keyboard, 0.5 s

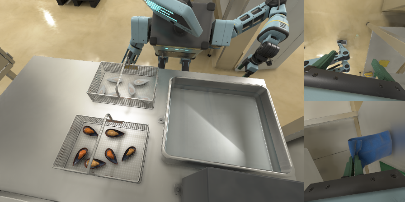R -495 1045 389, -26 24 -94, 6 97 23, 4. L 560 724 645, -20 98 7, -33 0 -94, 110. Camera 1514, -1 85 52, 100 1 0

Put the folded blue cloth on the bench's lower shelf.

R> d8 f59 w49 i11 q1 l3 x4
